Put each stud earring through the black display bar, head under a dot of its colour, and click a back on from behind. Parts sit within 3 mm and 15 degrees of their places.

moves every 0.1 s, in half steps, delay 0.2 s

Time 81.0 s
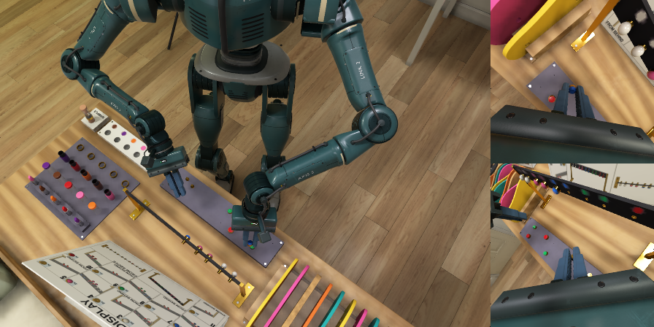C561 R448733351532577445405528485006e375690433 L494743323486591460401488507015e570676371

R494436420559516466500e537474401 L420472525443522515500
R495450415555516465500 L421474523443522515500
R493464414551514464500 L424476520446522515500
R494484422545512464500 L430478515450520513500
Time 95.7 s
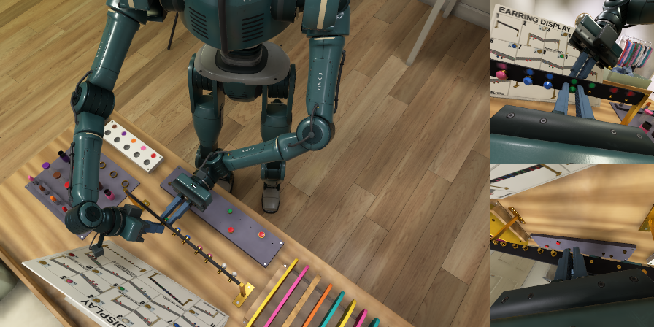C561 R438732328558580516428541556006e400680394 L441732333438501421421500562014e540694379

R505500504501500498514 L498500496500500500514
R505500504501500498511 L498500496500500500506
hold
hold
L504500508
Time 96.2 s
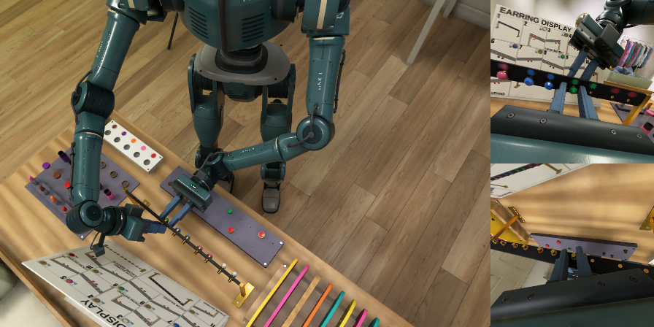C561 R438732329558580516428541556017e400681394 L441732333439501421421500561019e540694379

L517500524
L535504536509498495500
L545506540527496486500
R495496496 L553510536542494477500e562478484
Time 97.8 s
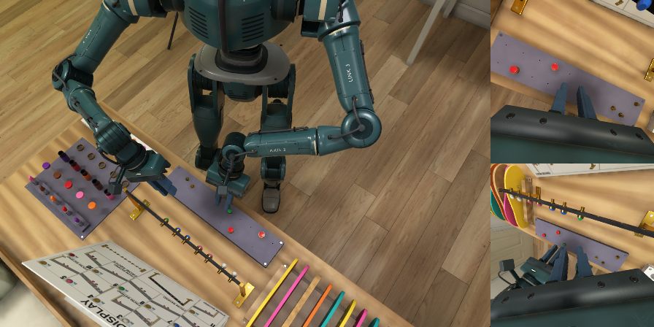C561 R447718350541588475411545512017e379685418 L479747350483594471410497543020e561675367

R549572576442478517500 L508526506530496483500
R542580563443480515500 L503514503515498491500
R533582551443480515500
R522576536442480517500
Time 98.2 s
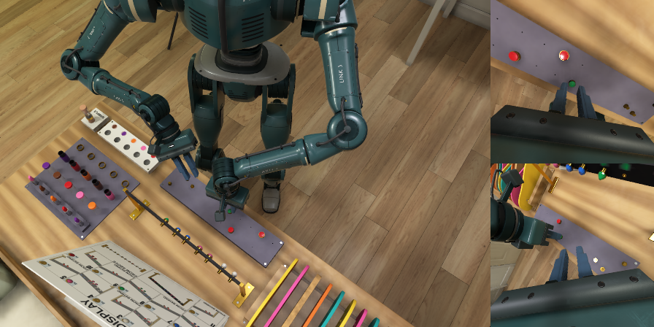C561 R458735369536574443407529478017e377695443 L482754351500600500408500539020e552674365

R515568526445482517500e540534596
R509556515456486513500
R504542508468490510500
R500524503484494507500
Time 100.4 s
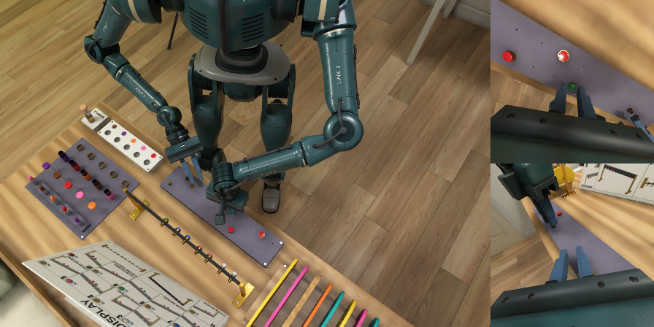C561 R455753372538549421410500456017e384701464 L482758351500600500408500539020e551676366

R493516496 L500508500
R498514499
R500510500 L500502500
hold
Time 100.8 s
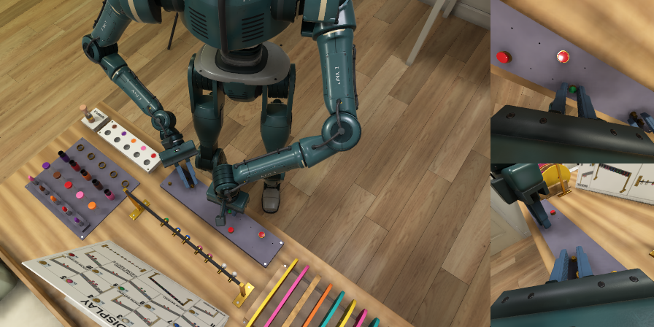C561 R452756370538549421410500456017e383700463 L483760351500600500408500539020e551677367

R500502500
hold
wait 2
R500500500500500500490 L500500500500500500480
hold
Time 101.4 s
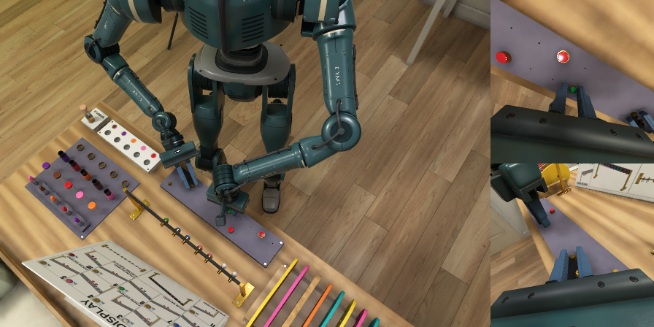C561 R452757370538549421410500456017e384700464 L483760351500600500408500539020e551677367

hold
hold
hold
hold
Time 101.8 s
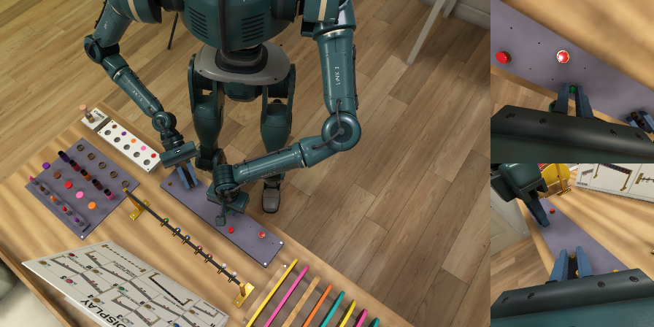C561 R452757370538549421410500456017e384700464 L483760351500600500408500539013e551677367

hold
hold
R500494500
R500482500500500500497
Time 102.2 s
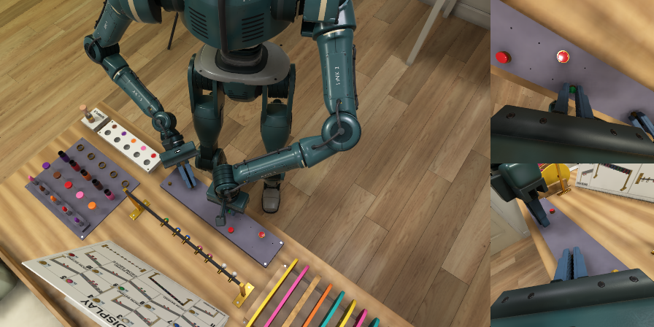C561 R452757370538549421410500456007e384700464 L483760351500600500408500539013e551677367

R499462494510504498500
R496442489528510497500
R490432481544514497500 L498492499
R485432477552516496500 L500478500
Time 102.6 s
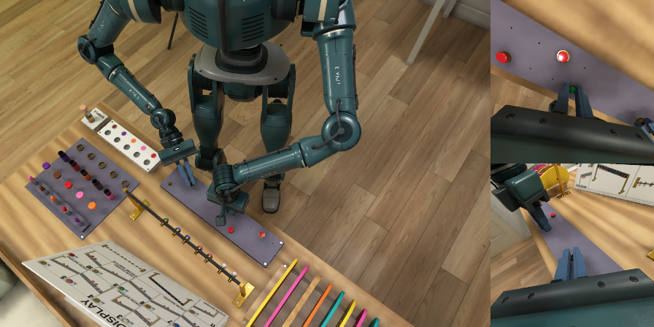C561 R451749369536555424409505460006e377696456 L483760351500600500408500539013e551677367

R483434470556518495500 L497464500496500502500
R478432461559522491500e491462407 L486452499481502510500
R472430449560524490500e501466410 L470444499463504519500
R466434441560526487500 L452444499451508527500
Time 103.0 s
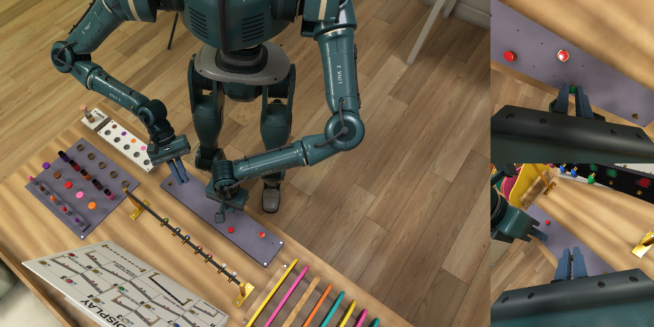C561 R447735362530579446405522479006e371686436 L481753351497600494408499540013e553674366

R464440434558526486500 L436450496444510534500
R462448430557526485500 L427456494441510534500
R459458427555526481507 L423460493440508536500
R457472426552526478500 L420464491440508536500
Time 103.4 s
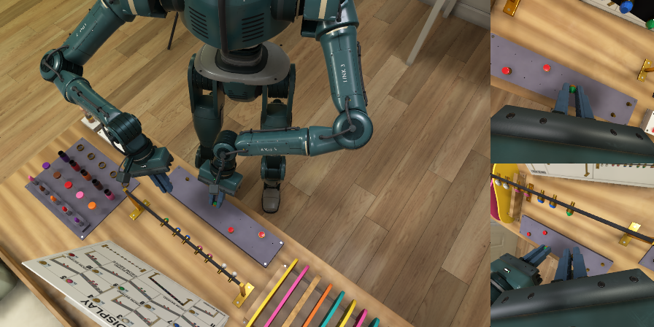C561 R441723350531591474406534506006e372680422 L471743351477590463411496545013e556674366

R459488427549526478500 L421468489441508534500
R467512439546524478500 L422472485442508533500
R474532456545524477500 L424476479441508534500
R483538476535518480500 L431482477439510533500
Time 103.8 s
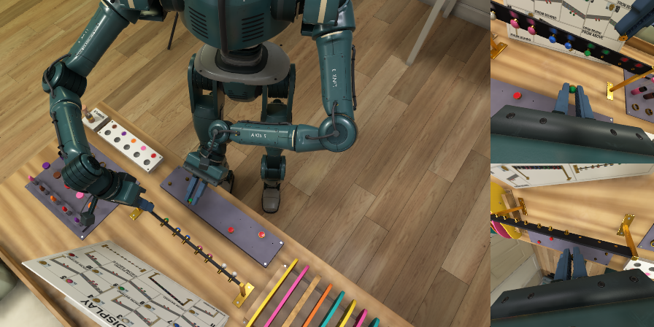C561 R432718335544590502416541537006e380676406 L454736349454558432415495553013e551682370

R492534491524512486500 L441488477439510533500
R498522499512508495500 L458492478451508527500e451526525
R499510502504504498500 L474498481468504517500
L486498486482502509500
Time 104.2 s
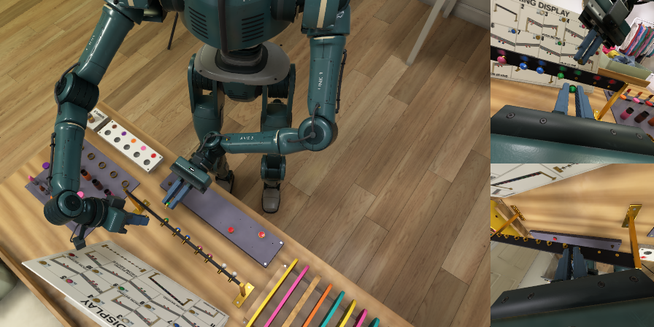C561 R429725331557580516427541555006e391676397 L440732344440512421420498560013e541692377

hold
hold
hold
hold
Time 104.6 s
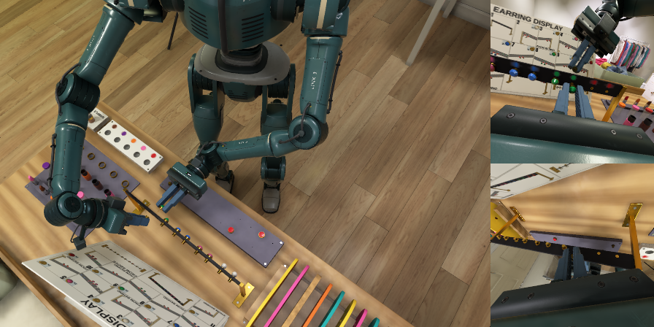C561 R429725331558580516428541556006e391676397 L437732342439500421421500561013e535693379

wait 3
R500512500 L498500496
R502524501 L496500492
R502530501 L494500492
R502526501 L494500492
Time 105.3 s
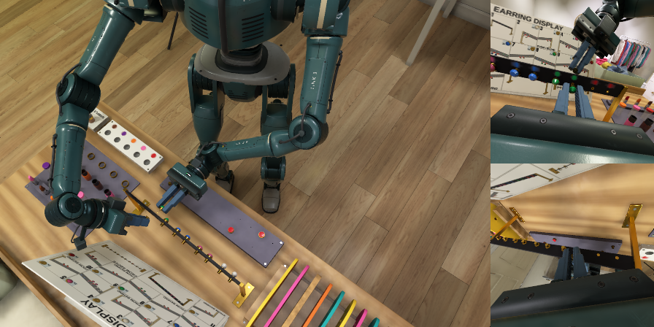C561 R429727331558580516428541556006e391676397 L437732342439500421421500561013e535693379

R503520503 L494500492
R503512503 L494500492
R503506503 L493500489501500498500
R503502505 L492500488
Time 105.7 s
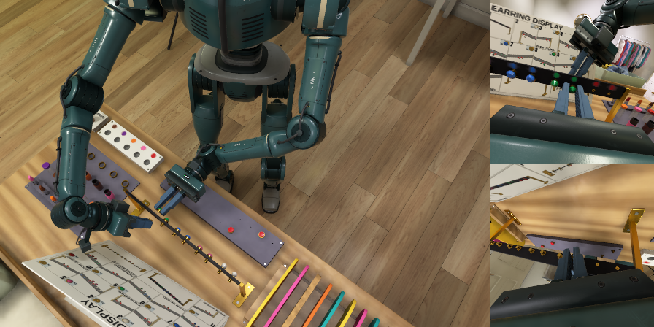C561 R430732332558580516428541556006e393678397 L435732340439500421421500561013e533693379

R505500507 L495500491
R505498507 L497500495
hold
hold
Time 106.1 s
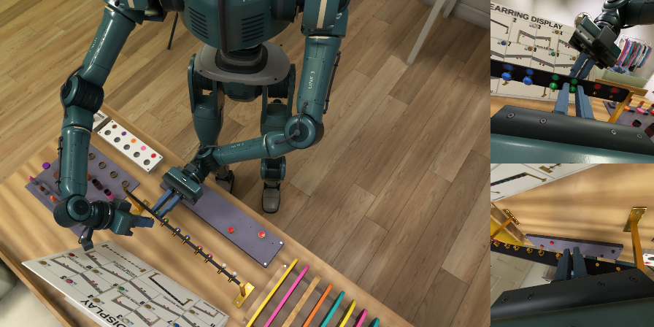C561 R430732333558580516428541556006e392679398 L434732338439501421421500561013e532693379

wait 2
R502502501 L498500496
R505502504
R505500507
R503500505
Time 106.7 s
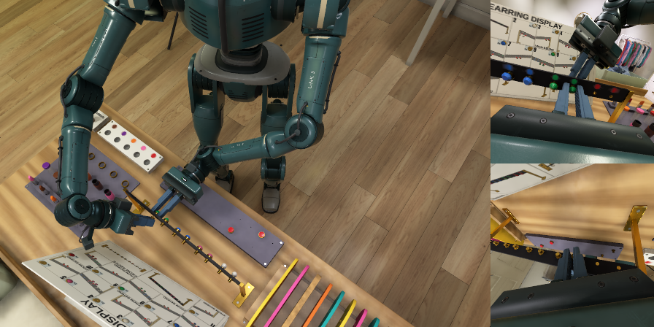C561 R431732333558580516428541556006e392680399 L434732338439501421421500561013e532693379

hold
R503502503
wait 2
R503502503500498500515 L498500496500500500514
R503502503500498500511 L498500496500500500510
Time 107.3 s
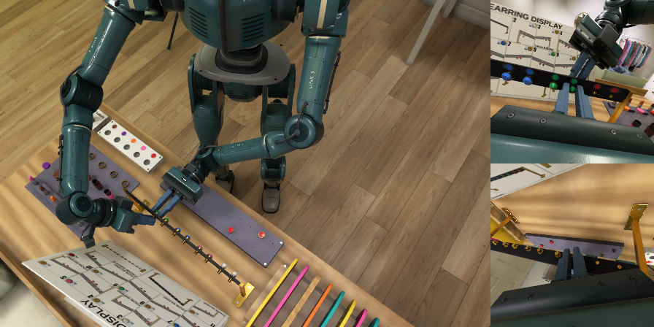C561 R431732334558580515428541556006e391680399 L434732338439501421421500561013e532693379

hold
R503502503501500498500
hold
hold
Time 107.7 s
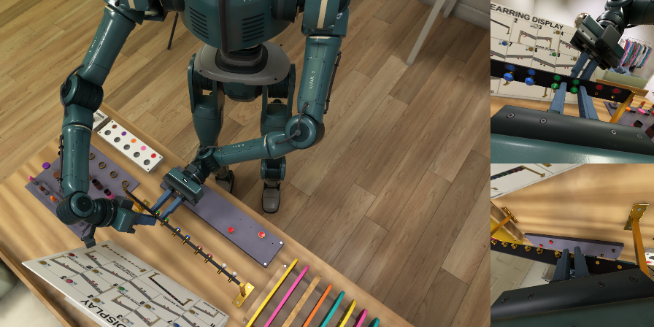C561 R432732334558580516428541556017e391680399 L435732338439501421421500561023e532693379

R495496496 L501500511
R486488491 L512500526
R480468489494502508500 L536504532509498495500
R484442494483506520500 L554506529527496486500
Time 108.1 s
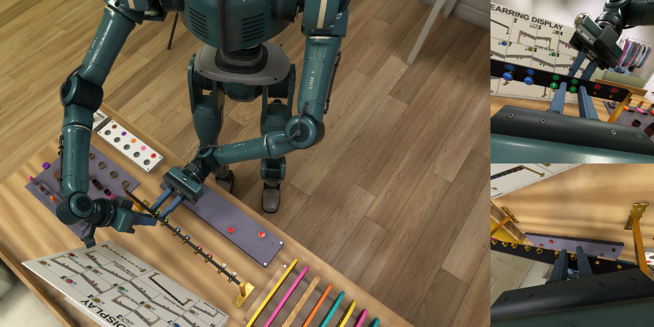C561 R431732334558580516428541556017e391680399 L435732339439501421421500561023e533693379

R490430510475508531500 L563510518539494478500e570476475
R500438531470508533500 L565512507543494476500e563464471
R509454549469510534500 L565516499546494473500
R519486565468510539500 L572522492551494470500
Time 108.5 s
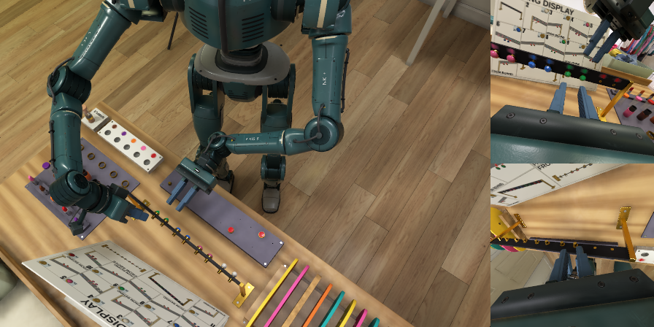C561 R428719335541591499423535554017e380676406 L448734344444529422418496558023e547689374

R530518577464510543500 L578526487558492467500
R536546576462512543500 L581530484560490464500
R532558568460512542500 L579532482560490464500
R528568557462512543500 L576538480560492464500
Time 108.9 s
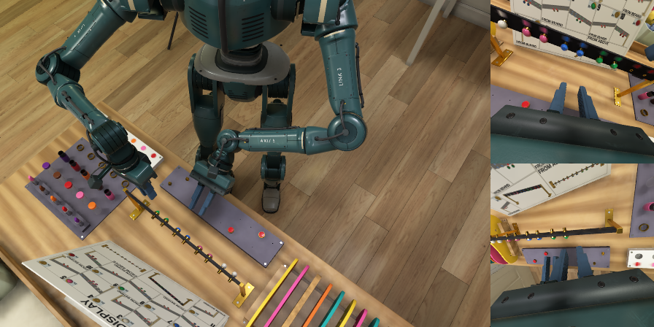C561 R433719348514596476419525553017e374676414 L462738342457564436415494552023e556681370

R526574547462512543500 L572542479562490466500
R522580539460512545500 L562544481562490466500
R517582532460512545500 L547542487559490466500
R513572521459512544500 L526536493549494473500
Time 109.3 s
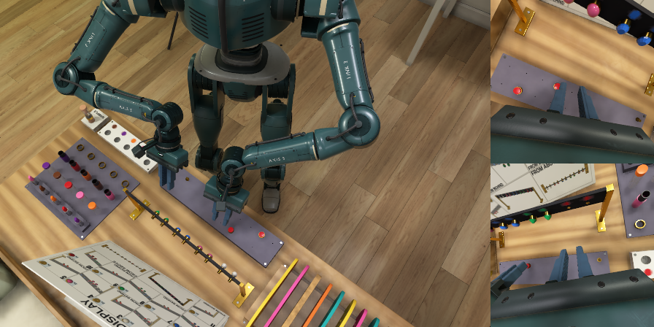C561 R439737361477582448418511555017e383690418 L480748337485595474410497543023e557667363

R510560513459512544500 L511530499534496481500
R508546509468510536500 L504518501518498491500
R506532505480506525500
R502518501490502512500
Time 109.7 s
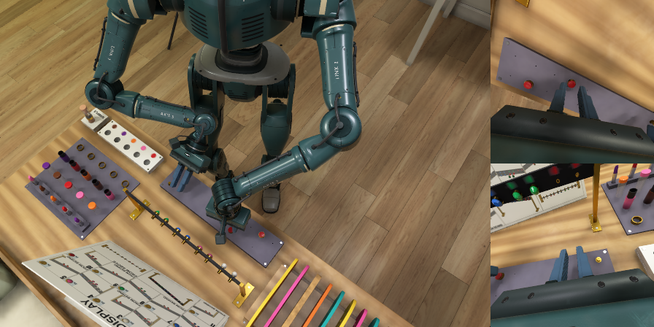C561 R441751365450555433420502561017e399702419 L483754336500600500408500539023e547668362

hold
R500500500500500500500
R500500500
hold
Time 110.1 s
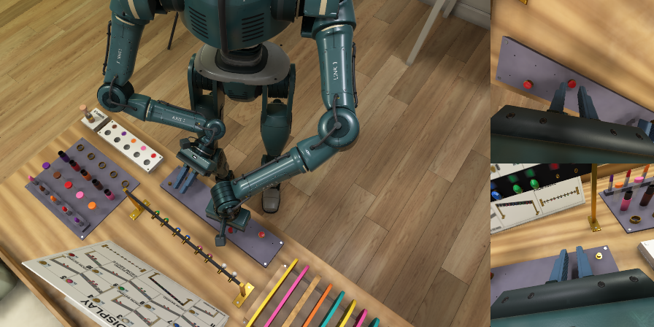C561 R442753365446548431421500561017e402704419 L483754336500600500408500539023e547668362

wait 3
R483500512 L500510500
R467500525 L502518501
R459502531 L502522501
R461504528 L500520500
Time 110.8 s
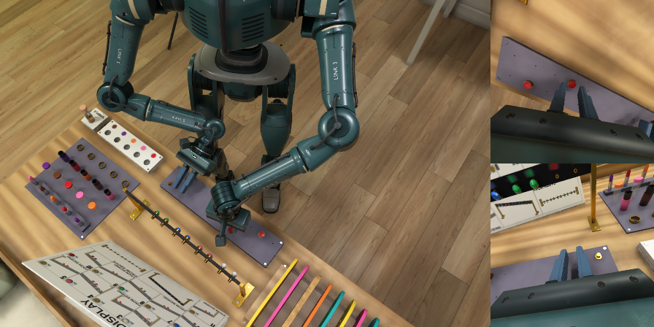C561 R440753366446549431421500561017e400703420 L484755336500600500408500539023e547669363

R472508521 L500516500
R484512513 L500512500
R493514505 L500508500
R499512502
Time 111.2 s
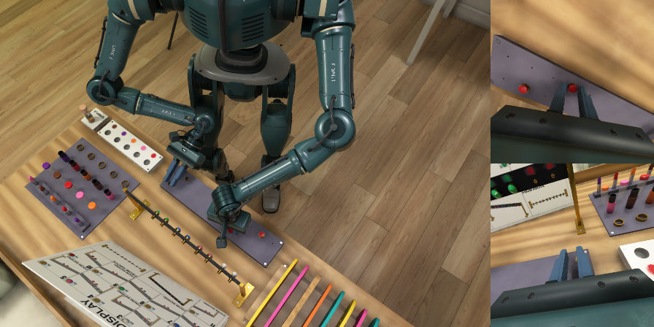C561 R432754372447549431421500561017e393702425 L484759337500600500408500539023e546671364

R500508500 L500502500
R500504500
hold
hold
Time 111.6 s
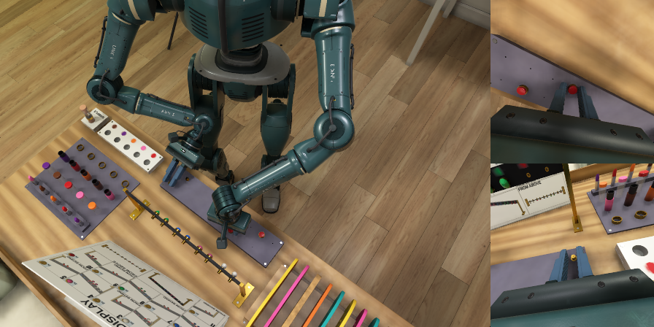C561 R432757373446549431421500561017e393702425 L484760337500600500408500539023e546672364

R500500500500500500490 L498500499501500498477
hold
hold
hold
R500494500500500500497 L502490501
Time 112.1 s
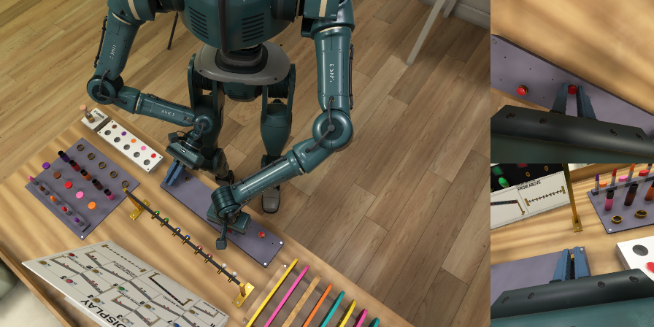C561 R432757373446549431421500561006e393702425 L484760336500600500408500539016e545672364

R500484500 L502474501
R498466496508498496500e480484486 L493458502494498508500
R496448492523492491507 L478448508482494519500
R494434485537488481500 L460446517472492531500
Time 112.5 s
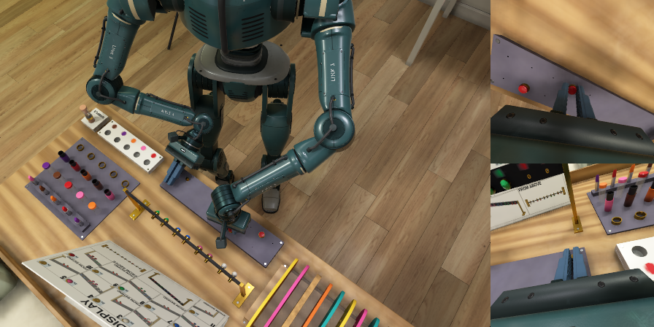C561 R432754373447549431421500561006e392701424 L484757337500600500408500539016e548669363

R491424477543486473500 L441450524465490539500
R488424467546486466500 L429456527462490543500
R485428459545488462500 L422462529460490545500
R483432455543490458500 L422466529460488545500
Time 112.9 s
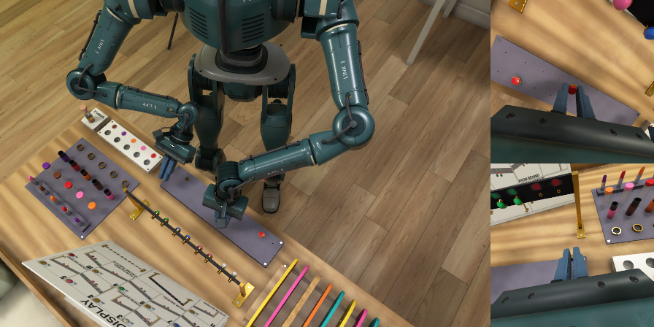C561 R431742370459570441416497555006e382692422 L476747340481596481407488535016e556667363

R482436449541492453500 L417468528460488545500
R480444442538492448500 L416472524459490547500
R480450437534492443500 L415474521457490545500
R479462431532490439500 L418478518457488545500
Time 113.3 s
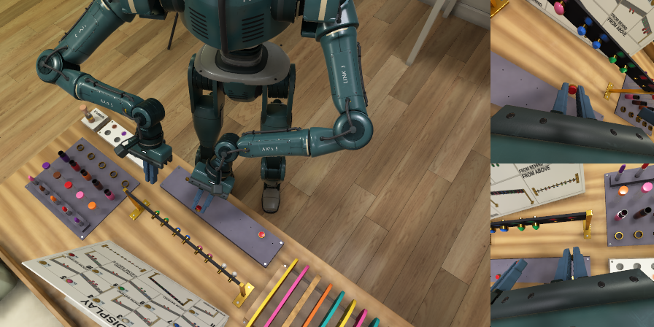C561 R427727360489593465413508549006e371677420 L459739346455576454412468534016e556678368

R479476425528490435500 L416478514457488545500
R482496434522488433500 L424484507459488544500e436562562
R490518453516488433500 L438488500461488541500e435546553
R496534471514488439500 L453494495465490536500e437532544
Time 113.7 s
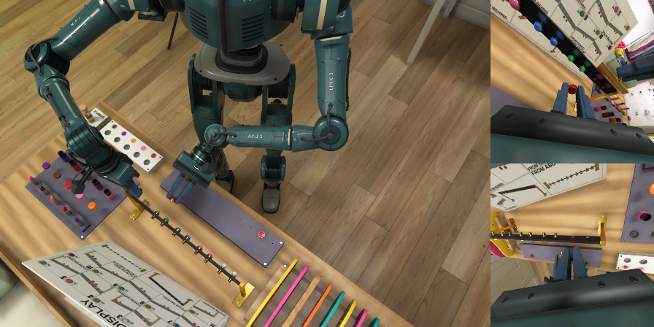C561 R422718343539591489422540548006e370672416 L439734351438535430424449541016e544698383

R499536486509488451500 L466498490474494528500
R501530496507492467500 L478498489482496519500
R503518500503496484500 L488498493
hold
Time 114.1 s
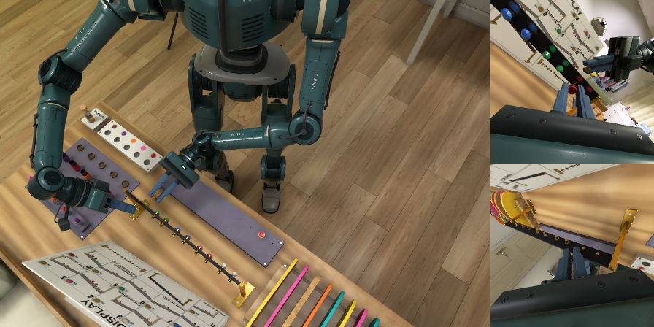C561 R421724337573568501439565546006e378679411 L429732349438504422435441548016e532703390

R499500502 L501500498500500500500
hold
hold
hold
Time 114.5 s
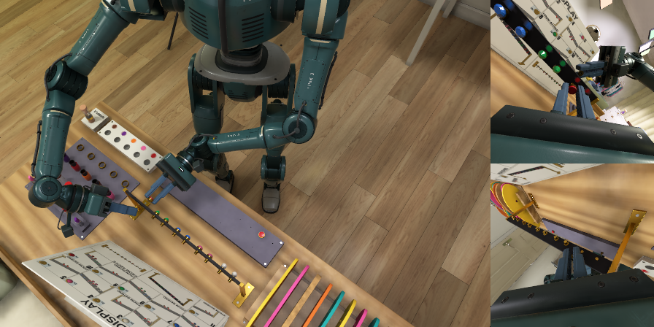C561 R421725337576565502441567545006e379679410 L428732349439500421436441550016e531703390

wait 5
R500512500 L497500497
R500524500 L497500495
R502528501 L495498493
R502524501 L495500493
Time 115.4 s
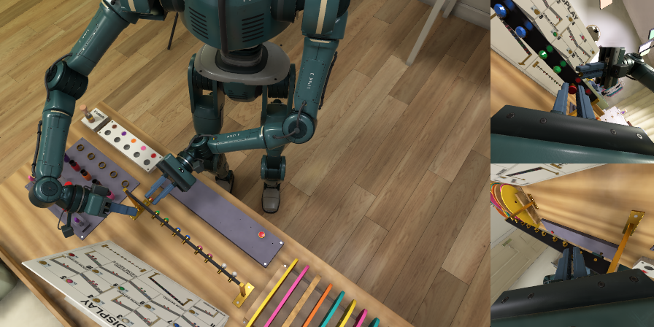C561 R421728337576565502441567546006e380680410 L428732348439500421436441550016e531703390

R503518503 L494500492
R503510503 L492500491
R503504503 L492498491
R505502504 L492500488
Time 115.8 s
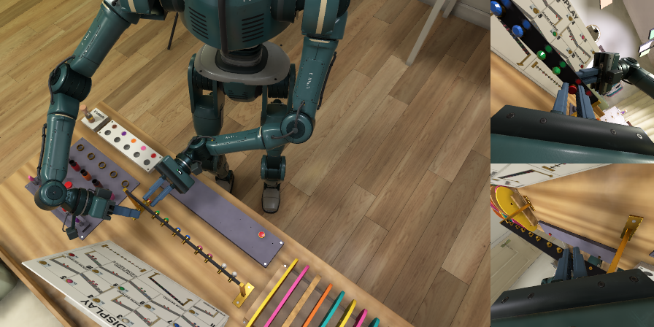C561 R421732338576565502441567546006e381681410 L427732347438500421436441550016e530702390

R505502507 L495500491
R505500507 L496500492
hold
R502500501
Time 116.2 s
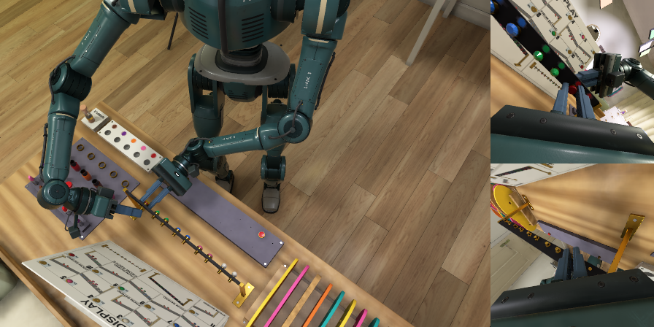C561 R422732339576565502441567546006e380682411 L425732345438500421436441550016e528701390

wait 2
R503500503
R505500504
R503500505
R505500507
